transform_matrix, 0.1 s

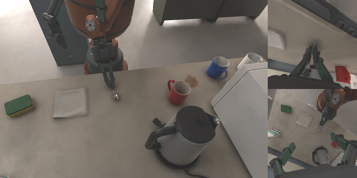R 371 -488 367, 0 0 -100, 0 100 0, 138. L 362 -382 24, 51 -33 -79, 54 84 0, 6. Camera 675 -750 643, -27 53 -81, 84 54 8
right matrix: -1.000 -0.001 -0.001 0.371 -0.001 1.000 0.001 -0.488 0.001 0.001 -1.000 0.367; gripper: 0.138
left matrix: -0.662 0.545 0.514 0.362 0.430 0.838 -0.334 -0.382 -0.613 0.000 -0.790 0.024; gripper: 0.006

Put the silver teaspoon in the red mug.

right matrix: -1.000 -0.001 0.000 0.371 -0.001 1.000 0.001 -0.487 0.000 0.001 -1.000 0.367
left matrix: -0.684 0.523 0.509 0.362 0.405 0.852 -0.330 -0.382 -0.606 -0.020 -0.795 0.030; gripper: 0.000
